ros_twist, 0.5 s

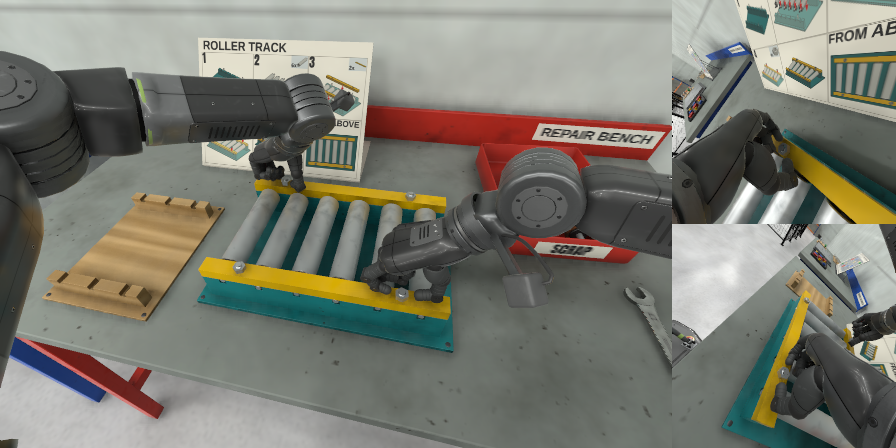R 416 -13 69, 0 1 -100, 3 100 1, 17, tips 16 24 106, 17 70 108, 6 44 74, -10 40 66, -21 39 59. L 636 231 70, 0 0 -100, -53 -85 0, 17, tips 17 -24 107, 17 -70 108, 6 -43 74, -10 -40 66, -21 -39 59. Base. Camera 161 18 460, 69 16 -71, 20 -98 -3

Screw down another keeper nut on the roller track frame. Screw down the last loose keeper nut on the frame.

right_twist: {linear: {x: 0.000, y: 0.000, z: -0.002}, angular: {x: 0.00, y: 0.00, z: 0.00}}
right_gripper: {position: 0.009}
right_thumb: {thumb_x: 0.002, thumb_y: 0.010, thumb_z: 0.000}
right_index: {index_x: 0.001, index_y: -0.017, index_z: 0.000}
right_middle: {middle_x: 0.000, middle_y: 0.000, middle_z: 0.000}
right_ring: {ring_x: 0.000, ring_y: 0.000, ring_z: 0.000}
right_little: {little_x: 0.000, little_y: 0.000, little_z: 0.000}
left_twist: {linear: {x: 0.000, y: 0.001, z: -0.002}, angular: {x: 0.00, y: 0.00, z: 0.00}}
left_gripper: {position: 0.008}
left_thumb: {thumb_x: -0.001, thumb_y: -0.010, thumb_z: -0.001}
left_index: {index_x: 0.001, index_y: 0.016, index_z: 0.000}
left_middle: {middle_x: 0.000, middle_y: 0.000, middle_z: 0.000}
left_ring: {ring_x: 0.000, ring_y: 0.000, ring_z: 0.000}
left_little: {little_x: 0.000, little_y: 0.000, little_z: 0.000}
cmd_vel: {linear: {x: 0.000, y: 0.000}, angular: {z: 0.000}}
